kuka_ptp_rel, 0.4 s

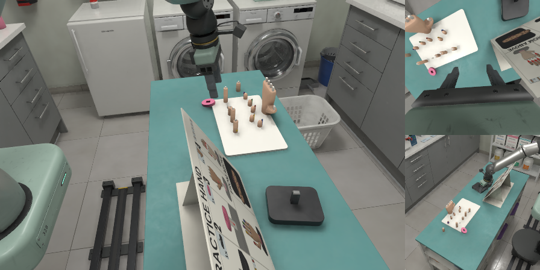R joints -29 32 4 94 -10 47 56, 544 288 250, 17 0 -98, -29 -95 -5, 66. Torso joints 592. Base. Camera 446 -364 623, 6 77 -64, 99 -12 -5

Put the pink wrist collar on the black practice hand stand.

PTP_REL {A1 -5.56, A2 10.84, A3 -2.41, A4 -5.22, A5 -1.75, A6 -6.21, A7 7.43}
